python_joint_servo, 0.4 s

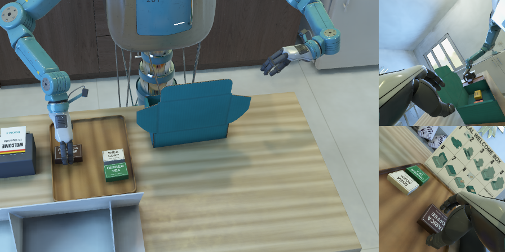R joints 33 59 -42 96 39 -51 39, 517 -385 832, 0 0 -100, 100 -7 0, 71, tips 15 4 124, 21 90 126, 4 90 125. L joints 25 57 -16 87 137 -70 -68, 456 275 1008, 4 -71 -71, -38 64 -67, 47, tips 15 -15 125, 21 -78 126, 4 -78 125. Torso joints 324. Base. Camera 1735 -355 2222, -66 19 -73, 23 97 5
right.servo_j([0.568, 1.035, -0.729, 1.677, 0.686, -0.892, 0.675])
right.gripper.move(0.071)
right.move_thumb(0.015, 0.004, 0.124)
right.move_index(0.021, 0.090, 0.126)
right.move_middle(0.004, 0.090, 0.125)
left.servo_j([0.442, 0.992, -0.277, 1.516, 2.391, -1.215, -1.190])
left.gripper.move(0.047)
left.move_thumb(0.015, -0.015, 0.125)
left.move_index(0.021, -0.078, 0.126)
left.move_middle(0.004, -0.078, 0.125)
torso.move(0.324)
base.move(0.000, 0.000, 0.000)

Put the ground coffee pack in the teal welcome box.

right.servo_j([0.556, 1.021, -0.734, 1.657, 0.670, -0.873, 0.676])
right.move_thumb(0.015, 0.003, 0.125)
left.move_thumb(0.015, -0.015, 0.124)
left.move_index(0.021, -0.078, 0.125)
